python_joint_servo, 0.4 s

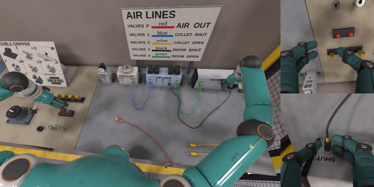R joints 78 72 -49 50 -102 84 81, 595 -571 56, 16 -12 -98, -5 99 -13, 21, tips 0 -19 146, 12 18 147, -12 19 147. L joints 85 106 -49 132 -70 89 132, 348 321 164, 10 -1 -99, 16 99 1, 40, tips 0 29 145, 12 -28 147, -12 -28 146. Torso joints 449. Base. Camera 106 -171 732, 51 14 -85, 13 -99 -8
right.servo_j([1.358, 1.265, -0.856, 0.877, -1.789, 1.474, 1.415])
right.gripper.move(0.021)
right.move_thumb(0.000, -0.019, 0.146)
right.move_index(0.012, 0.018, 0.147)
right.move_middle(-0.012, 0.019, 0.147)
left.servo_j([1.491, 1.842, -0.858, 2.304, -1.222, 1.545, 2.310])
left.gripper.move(0.040)
left.move_thumb(0.000, 0.029, 0.145)
left.move_index(0.012, -0.028, 0.147)
left.move_middle(-0.012, -0.028, 0.146)
torso.move(0.449)
base.move(0.000, 0.000, 0.000)

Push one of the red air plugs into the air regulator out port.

right.servo_j([1.368, 1.321, -0.843, 0.959, -1.771, 1.524, 1.448])
right.move_index(0.012, 0.019, 0.147)
left.servo_j([1.492, 1.842, -0.858, 2.305, -1.222, 1.545, 2.311])
base.move(0.000, 0.000, 0.001)
